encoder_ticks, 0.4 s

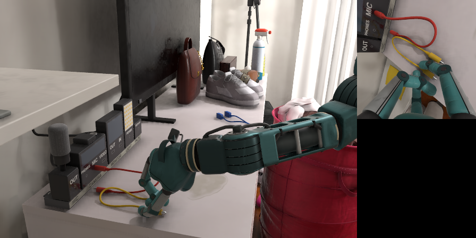R joints -2 12 73 -74 -43 -98, 585 -111 24, 43 -38 -82, -62 53 -57, 24, tips 0 30 107, 13 8 153, -13 8 152. Torso joints 705. Base. Camera 688 456 405, -28 -90 -33, -96 30 0
2023,2183,2874,1206,1556,932,24,0,30,107,13,8,153,-13,8,152,705,0,0,2048

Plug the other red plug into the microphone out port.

2024,2192,2836,1178,1565,972,24,0,30,106,14,8,153,-13,8,153,705,0,0,2048
